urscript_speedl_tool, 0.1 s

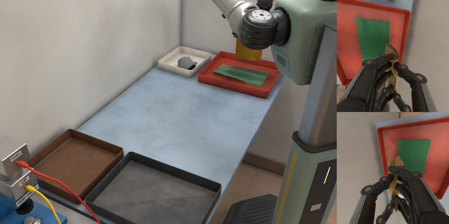R 476 709 1723, 10 95 29, -45 31 -84, 1, tips 0 -6 145, 23 -1 144, 0 13 149, -23 3 147. L 386 711 1768, 19 95 25, 45 -31 84, 1, tips 0 10 146, 23 -3 146, 0 -9 148, -23 -2 146. Base. Camera 933, 0 56 83, 100 0 0

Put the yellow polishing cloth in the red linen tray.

speedl(in_tool([-0.001, -0.009, 0.025, 0.00, 0.00, 0.00]), a=5) # right
rq_move(255) # right
set_thumb([0.000, 0.000, 0.000]) # right
set_index([0.000, 0.000, 0.000]) # right
set_middle([0.000, 0.000, 0.000]) # right
set_ring([0.000, 0.000, 0.000]) # right
speedl(in_tool([0.000, 0.012, 0.025, 0.00, 0.00, 0.00]), a=5) # left
rq_move(255) # left
set_thumb([0.000, 0.000, 0.000]) # left
set_index([0.000, 0.000, 0.000]) # left
set_middle([0.000, 0.000, 0.000]) # left
set_ring([0.000, 0.000, 0.000]) # left
set_base([0.000, 0.000, 0.00])
